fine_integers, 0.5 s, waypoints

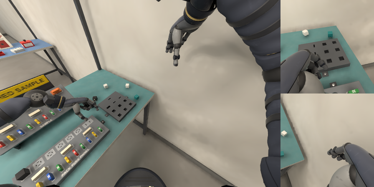R 494 -123 399, 0 0 -100, 100 0 0, 96, tips 15 -12 123, 21 106 124, 4 106 125, -13 107 122, -28 104 102. L 416 268 112, -28 -47 -84, -86 51 0, 37, tips 15 -11 124, 15 -82 125, 6 -44 74, -10 -41 65, -21 -39 60. Base. Head 0 45. Camera 131 0 552, 71 0 -71, 0 -100 0
49410,-12291,39853,22210,22210,-6,9600,1495,-1199,12308,2111,10565,12424,395,10619,12530,-1254,10669,12163,-2815,10436,10223,41574,26754,11164,12968,-22733,3829,3734,1465,-1068,12436,1466,-8240,12534,641,-4365,7434,-973,-4102,6462,-2111,-3893,5963,0,0,0,15,7856

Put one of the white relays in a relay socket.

49431,-12286,39833,22212,22215,-4,9600,1493,-1193,12310,2112,10562,12425,393,10616,12531,-1256,10666,12164,-2816,10434,10224,58740,18823,10701,17149,-23564,1978,3748,1461,-1084,12437,1467,-8260,12535,643,-4383,7379,-973,-4000,6566,-2119,-3914,5969,-3,1,-2,13,7856
